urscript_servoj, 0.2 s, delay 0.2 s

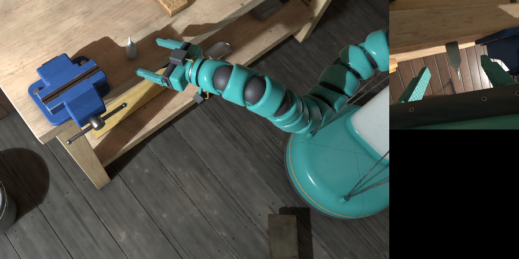R joints 38 17 -25 22 -80 -26 -159, 697 -571 931, 35 -87 -34, 93 38 0, 91. Torso joints 439. Camera 977 -159 1732, -28 -23 -93, -77 63 8
servoj([0.6564, 0.3041, -0.4375, 0.3844, -1.3904, -0.4452, -2.7829])
rq_move(44)
set_torso([0.439])

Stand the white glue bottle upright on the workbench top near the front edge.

servoj([0.5512, 0.3076, -0.4631, 0.4163, -1.5176, -0.4611, -2.8633])
rq_move(3)
